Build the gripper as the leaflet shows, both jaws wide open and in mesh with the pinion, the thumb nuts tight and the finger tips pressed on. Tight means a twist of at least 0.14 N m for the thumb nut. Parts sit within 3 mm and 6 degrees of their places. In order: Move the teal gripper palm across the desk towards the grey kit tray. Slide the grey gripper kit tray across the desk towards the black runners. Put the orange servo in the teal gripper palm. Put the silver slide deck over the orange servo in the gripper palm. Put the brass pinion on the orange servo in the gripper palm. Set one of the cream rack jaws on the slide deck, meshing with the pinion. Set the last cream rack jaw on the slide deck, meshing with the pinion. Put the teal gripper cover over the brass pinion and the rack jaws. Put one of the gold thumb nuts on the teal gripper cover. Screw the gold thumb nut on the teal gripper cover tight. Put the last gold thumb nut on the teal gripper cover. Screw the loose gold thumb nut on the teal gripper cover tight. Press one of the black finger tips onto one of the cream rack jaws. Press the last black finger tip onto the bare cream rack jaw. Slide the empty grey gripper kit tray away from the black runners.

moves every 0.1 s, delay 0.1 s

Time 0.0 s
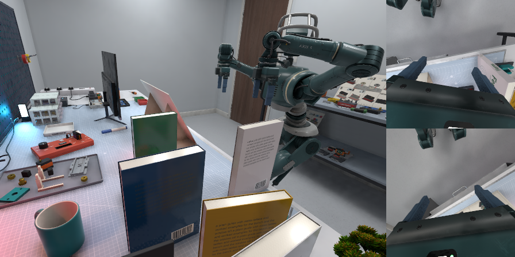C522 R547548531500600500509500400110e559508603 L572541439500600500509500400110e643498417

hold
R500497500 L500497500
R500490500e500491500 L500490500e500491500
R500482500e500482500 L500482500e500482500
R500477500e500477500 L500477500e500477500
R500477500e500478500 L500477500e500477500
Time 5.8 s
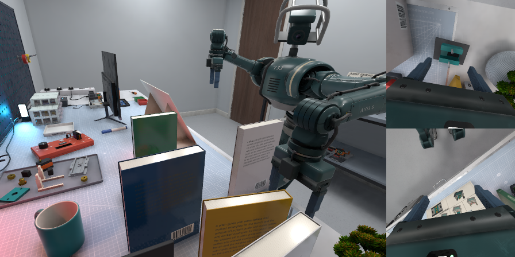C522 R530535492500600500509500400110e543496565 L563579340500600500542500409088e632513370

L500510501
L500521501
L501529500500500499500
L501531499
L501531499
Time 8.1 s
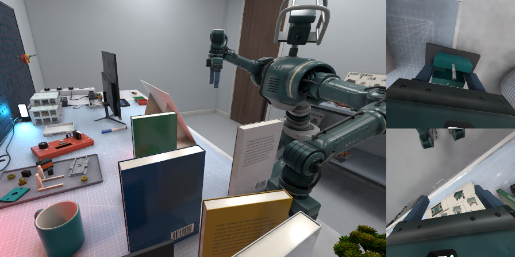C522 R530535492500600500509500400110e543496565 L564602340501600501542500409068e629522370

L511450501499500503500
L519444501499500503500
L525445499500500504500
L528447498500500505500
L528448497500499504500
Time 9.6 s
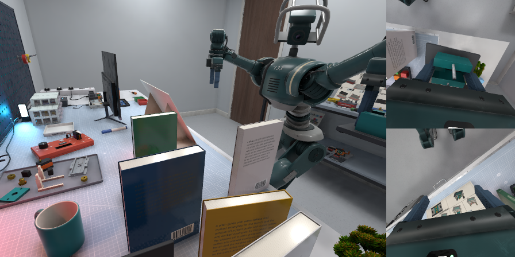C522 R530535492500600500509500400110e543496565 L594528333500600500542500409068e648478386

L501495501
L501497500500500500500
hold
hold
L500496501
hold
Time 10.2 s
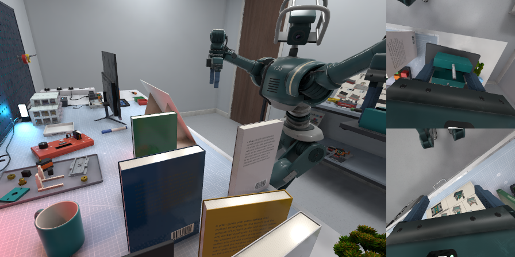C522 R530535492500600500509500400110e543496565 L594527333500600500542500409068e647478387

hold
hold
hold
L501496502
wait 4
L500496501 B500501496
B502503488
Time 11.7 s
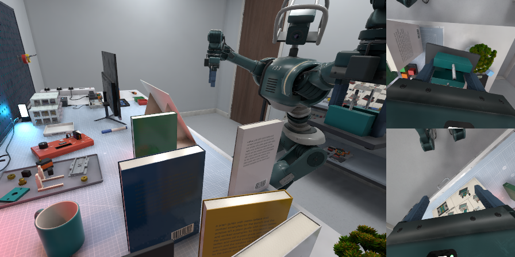C522 R528535499500600500499500400110e547496569 L575527334500600500532500405068e636478383

B509518439
B510519433
B511520429
B512521425
B512522422
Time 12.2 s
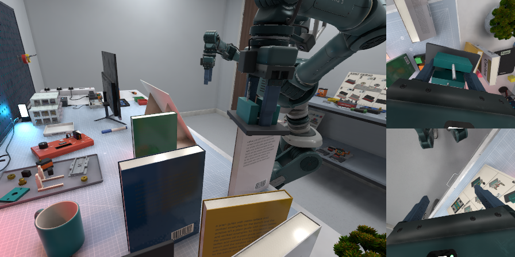C522 R524535514500600500475500403110e559496577 L530527344500600500508500400068e602478376

B512523419
B513523417
B513523417
B513523418
B513523419
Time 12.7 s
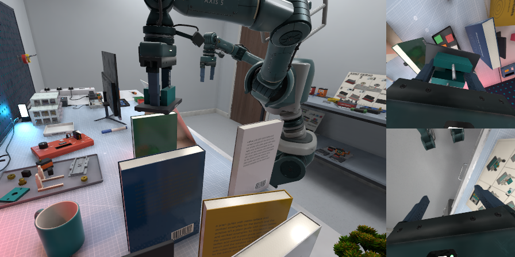C522 R525535535500600500447500416110e578496584 L479527370500600500478500403068e558478379

B512522422
B511521425
B510519430
B510518436
B509516442
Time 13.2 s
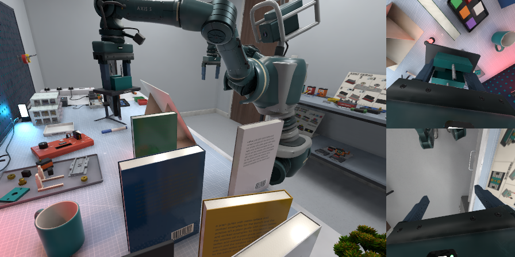C522 R532535552500600500425500434110e596496585 L442527407500600500451500413068e519478394

B508515448
B506513455
B505510464
B504508472
B503506481
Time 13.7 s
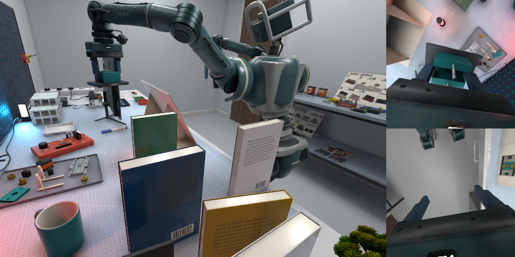C522 R538535562500600500415500447110e608496583 L425527434500600500437500422068e497478409

B501503490
hold
hold
hold
hold
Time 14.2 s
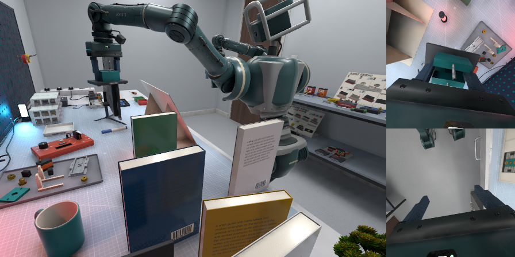C522 R539535563500600500414500450110e610496582 L423527438500600500435500424068e493478412

L502502491500496500500
L503509481500492500500
L504517469500487500500
L505522461500484500500
L505525456500482500500e512505485
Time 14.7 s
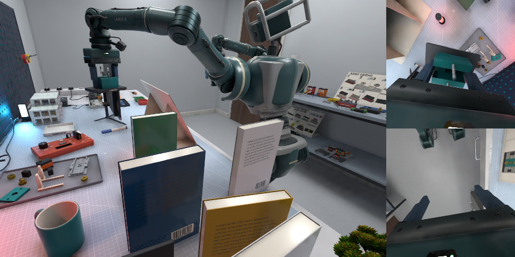C522 R539535563500600500414500450110e610496582 L424534429500600500447500415068e496480409

L505527455500482500500e511505487
L505527455500482500500e508507488
L505527455499481500500e506508489
L505528455499481500500e504509490
L505529457500482500500e502511491
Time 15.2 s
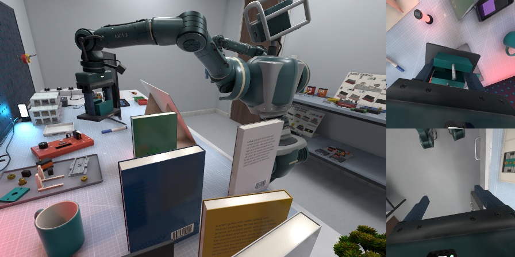C522 R539535563500600500414500450110e610496582 L427551404500600500479500402068e501484401

L505531458500482500500e500513492
L506532459500481500500e498515492
L507533461500481500500e497516492
L507533462499482500500e495516494
L506536464499482500500
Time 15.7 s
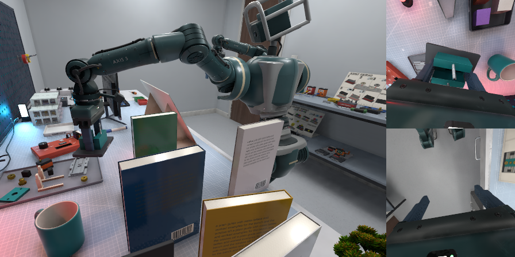C522 R539535563500600500414500450110e610496582 L430570382500600501514501401068e502492396

L505538466500481500500
L504540469500482500500
L504539474499483500500
L503531484499488500500
L502521493500493500500
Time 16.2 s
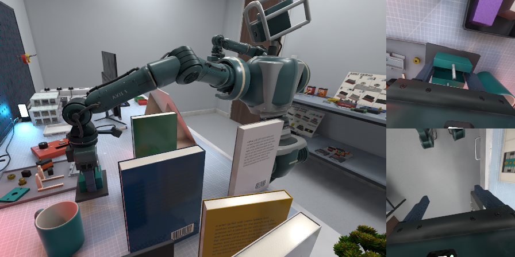C522 R539535563500600500414500450110e610496582 L433593365500600501545500411068e497506394

L501509498500497500500
hold
hold
hold
hold
L500503501
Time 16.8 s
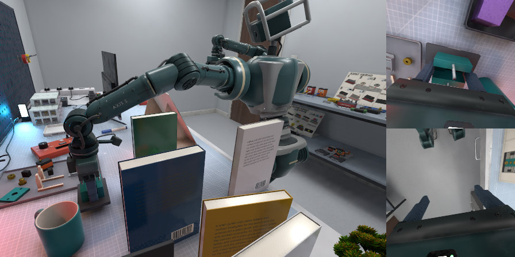C522 R539535563500600500414500450110e610496582 L433598364500600501549501413068e496510394

L500508502
L500508502
L501504501
L501500500
hold
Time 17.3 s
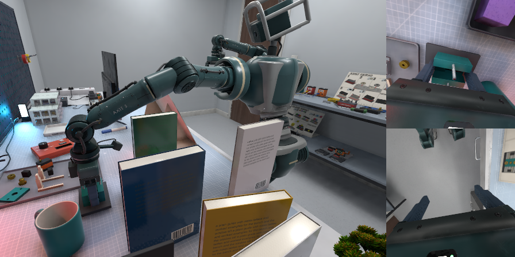C522 R539535563500600500414500450110e610496582 L433602365500600501549501413068e495513394

hold
hold
L500500500500500500516
hold
L501500501
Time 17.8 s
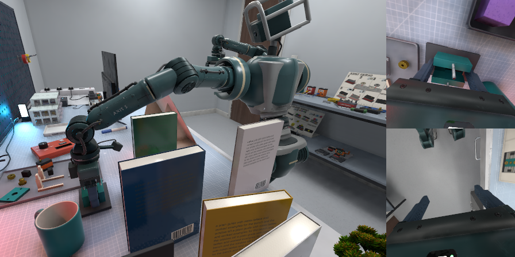C522 R539535563500600500414500450110e610496582 L433602365500600501549500413078e495513394

hold
L500494500
L499483500
L500472500
L500464500e506477501
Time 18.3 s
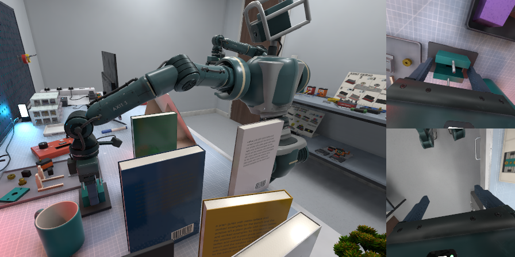C522 R539535563500600500414500450110e610496582 L433597365500600501549501413084e495511394

L500463501500503500500
L499467504500510500500
L496473507500515500500
L494476511500518499500
L492479515500518499500
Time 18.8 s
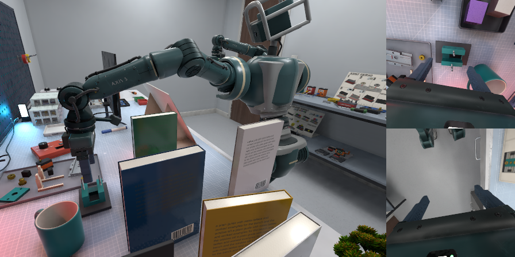C522 R539535563500600500414500450110e610496582 L432580367500600500534500406084e498501394

L491481517500518500500
L490484519500518500500
L490486521500519500500
L490490523500519500500
L490494524500518500500
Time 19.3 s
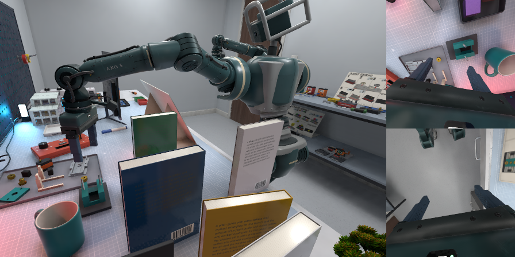C522 R539535563500600500414500450110e610496582 L427571377501600500500500400084e497498396

L490498525500518500500
L490501526500518500500
L491505526500518500500e493500506
L493508525500518500500e492500506
L493511524501518500500
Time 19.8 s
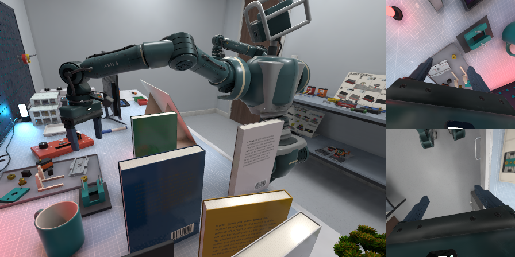C522 R539535563500600500414500450110e610496582 L421571390501600499466499406084e494497399

L494513523501518500500
L495516522500518500500
L496518522500519500500
L497519520501519500500
L497522517501518500500
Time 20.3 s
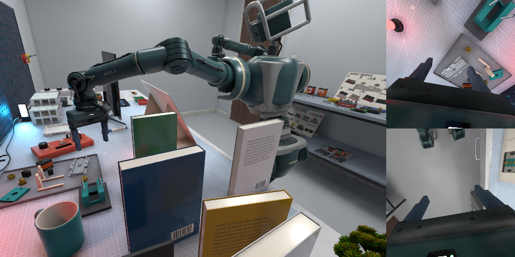C522 R539535563500600500414500450110e610496582 L418579403501600499436500423084e490500401

L498525513500518500500
L499527510500518501500
L499524506500516501500
L500522503500512500500
L500516501500507500500
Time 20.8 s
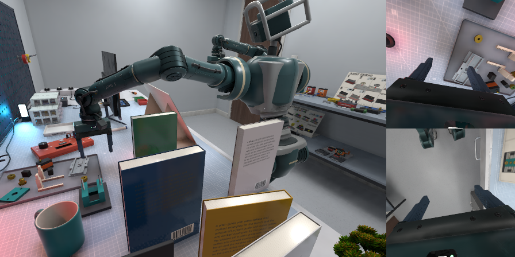C522 R539535563500600500414500450110e610496582 L417592408500600500415500447084e487506402

L500507500500503500500
hold
hold
L500500500
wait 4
L499501500
hold
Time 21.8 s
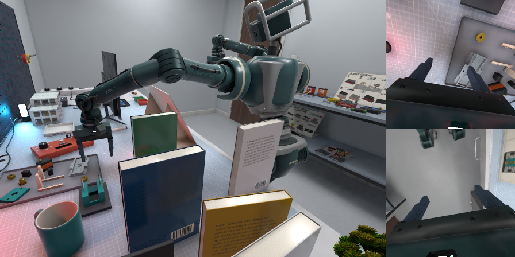C522 R539535563500600500414500450110e610496582 L417595408500600500413500451084e485508403

hold
L500500500
hold
L500500500500500500460
L500500500500500500460
L500500500500500500460
L500500500500500500460
L500500500500500500460
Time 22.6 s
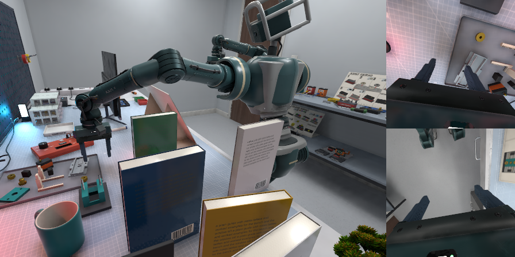C522 R539535563500600500414500450110e610496582 L417596408500600500413500451065e485508403

L500500500500500500462
hold
hold
hold
hold
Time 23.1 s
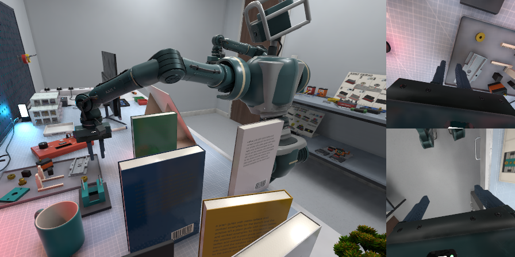C522 R539535563500600500414500450110e610496582 L417596408500600500413500451020e485508403

hold
L501504500
L501508500
L501510500
L501510500
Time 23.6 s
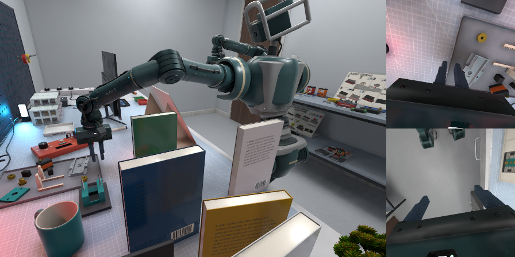C522 R539535563500600500414500450110e610496582 L417598408500600500413500451018e485508403

L501509501
L501508501
L501508501
L501508501
L500505500
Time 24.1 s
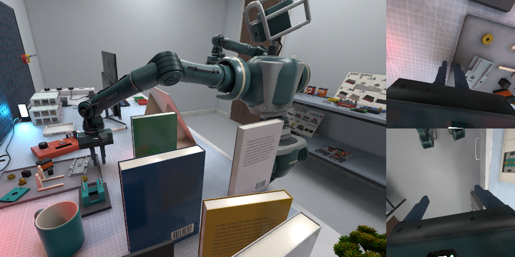C522 R539535563500600500414500450110e610496582 L418603409500600500413500451018e484510404

hold
L500500500
hold
L500500500500500500482
hold
hold
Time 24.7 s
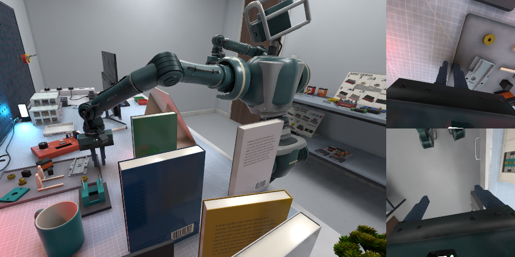C522 R539535563500600500414500450110e610496582 L418603409500600500413500451011e483510404

hold
hold
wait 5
L501500503500499500500
L502500506500497500500
L503500510500495500500
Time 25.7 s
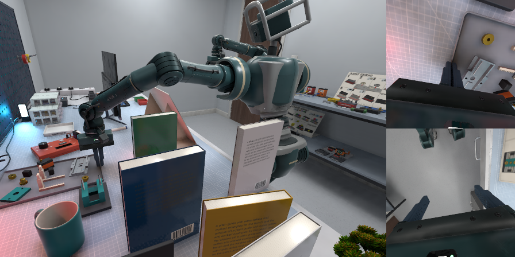C522 R539535563500600500414500450110e610496582 L418603409500600500414500450003e483510404

L504500513501493500500
L505500515501492500500
L505500516500492500500
L505500516500493500500
L504500517501494500500
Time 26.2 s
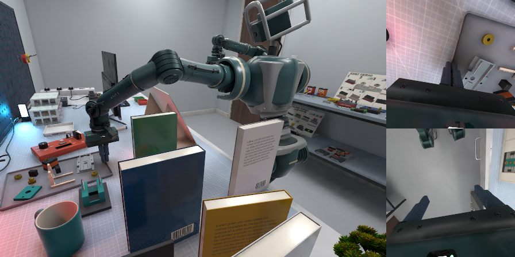C522 R539535563500600500414500450110e610496582 L420603417500600499421500439003e484509404

L504500517501494500500
L504501519501494500500
L504501518500495500500
L504501518500495500500
L504501517501495500500
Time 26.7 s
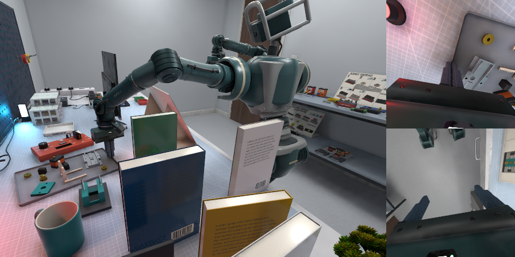C522 R539535563500600500414500450110e610496582 L422603426500600499428500431003e483508405

L504501518501496500500
L504501517501496500500
L504501517501496500500
L504501516501496500500
L504500515500497500500
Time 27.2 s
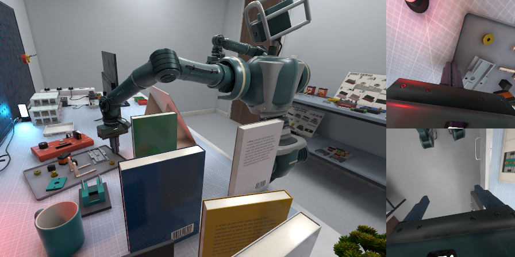C522 R539535563500600500414500450110e610496582 L424603435500600500434500425003e482508407

L503500512500497500500
L502500508
L501500504
hold
hold
L501500504501499500500
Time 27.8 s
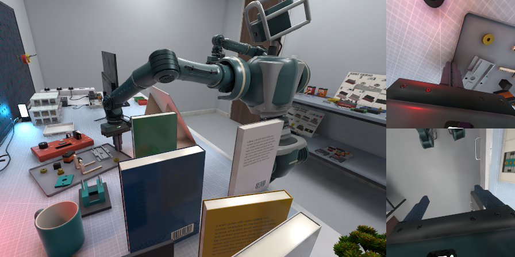C522 R539535563500600500414500450110e610496582 L425603439500600500437500423003e481508407

L501500507501498500500
L502500511500497500500
L503500513500497500500
L504500516500496500500
L504500517500496500500
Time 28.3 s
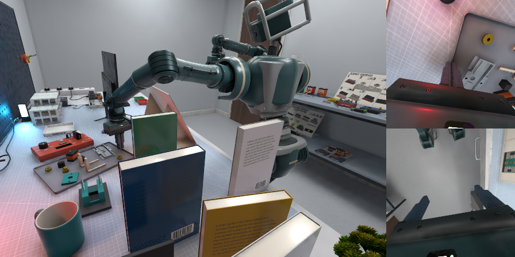C522 R539535563500600500414500450110e610496582 L425603444500600500440500420003e480509408

L505500518500496500500
L505500518500495500500
L504500517501494500500
L504500517501494500500
L504501518501494500500
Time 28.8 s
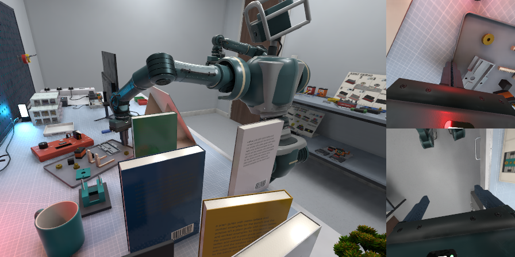C522 R539535563500600500414500450110e610496582 L427603453500600500448500414003e478511410

L504501518500493500500
L504501517500491500500
L505501517500490500500
L505501516500490500500
L504501514501490500500
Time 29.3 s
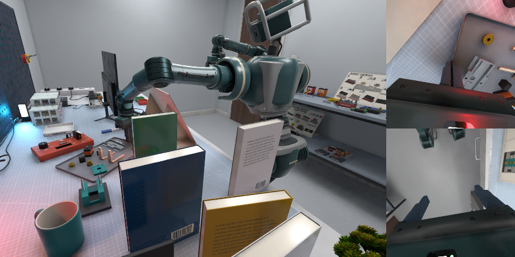C522 R539535563500600500414500450110e610496582 L429603463500600499462499407003e476514413

L503501510501491500500
L502501507500493500500
L501501504500496500500
hold
hold
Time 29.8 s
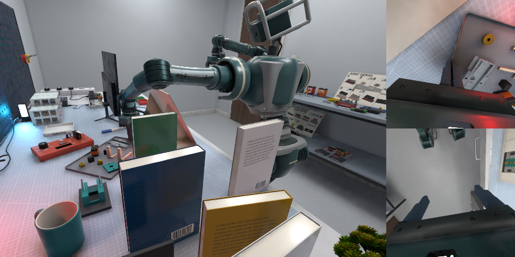C522 R539535563500600500414500450110e610496582 L430603467500600500473500404003e474515415

L500501500500500500540
L500501500500499500540
L499501500500499500540
L499500500501500500535
hold
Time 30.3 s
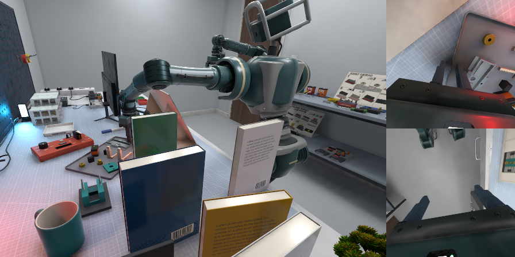C522 R539535563500600500414500450110e610496582 L430604467500600500474500404030e474515415

L500499499500500500500
hold
L500500500
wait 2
L500498500
L500490500
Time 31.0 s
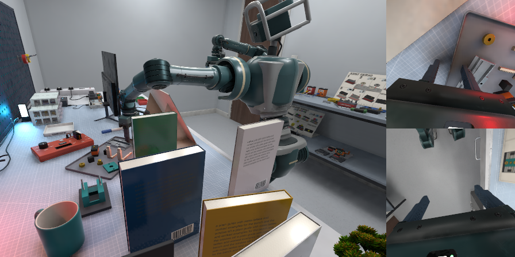C522 R539535563500600500414500450110e610496582 L430604467500600500474500404052e474515415

L500480499500502500500
L499474498500511500500
L497473496500521500500
L495475494500527500500
L493478491500530500500
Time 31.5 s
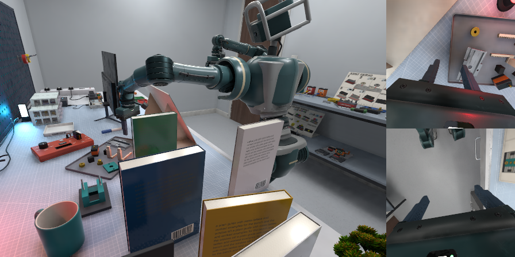C522 R539535563500600500414500450110e610496582 L430592466500600500454500411052e477512412

L491480488500530500500
L489482485500530500500
L489484484500531500500
L488486483500531501500
L487488482500531501500
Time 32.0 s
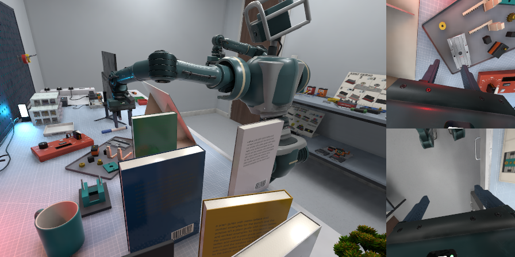C522 R539535563500600500414500450110e610496582 L425582458500600500413500450052e479509409

L486489482500530500500
L485490481500530500500
L485491481500531501500
L485493481500531501500e499506499
L484495482500530500500e498507501
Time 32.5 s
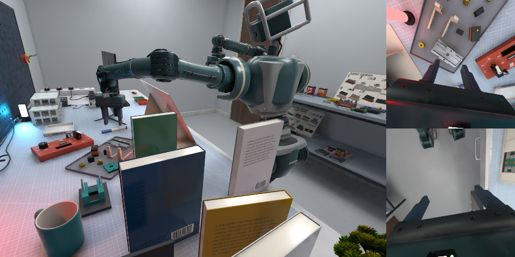C522 R539535563500600500414500450110e610496582 L418576448499600501400499504052e481508408

L484499481499530500500
L485501480499530501500
L485504480499531501500
L485507481499531500500
L486510482499531500500
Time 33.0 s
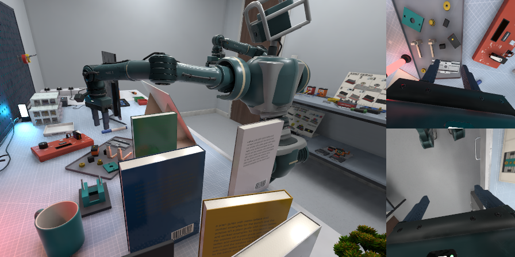C522 R539535563500600500414500450110e610496582 L410577437500600501418499557052e479511409

L488513484500531500500
L490516486500530500500
L492519489500529500500
L495520493499523501500
L497517497499515501500
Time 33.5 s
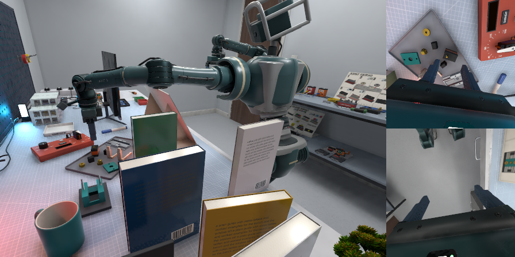C522 R539535563500600500414500450110e610496582 L405585430501600500460500591052e476515412

L499510500500508500500
hold
hold
hold
hold
L501506499500499500500
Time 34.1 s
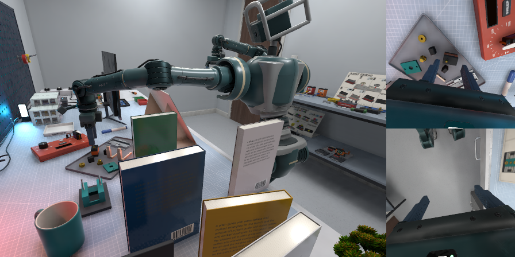C522 R539535563500600500414500450110e610496582 L404589429500600500469500595052e475516413

L501512499
L501517500500499500500
L501518500
L500517500
L500513500
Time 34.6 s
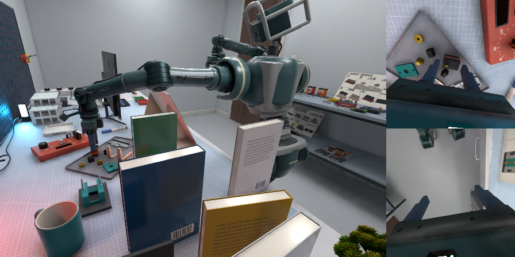C522 R539535563500600500414500450110e610496582 L405596429500600500468500595052e475517414

L500507500
hold
hold
L500500500500500501460
L500500500500500501460
L500500499500500500460
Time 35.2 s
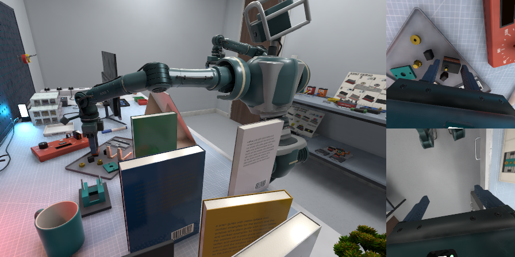C522 R539535563500600500414500450110e610496582 L405599429500600500468500595050e474518415

L500500499500500500460
hold
hold
L500499500
L500490501500497499500
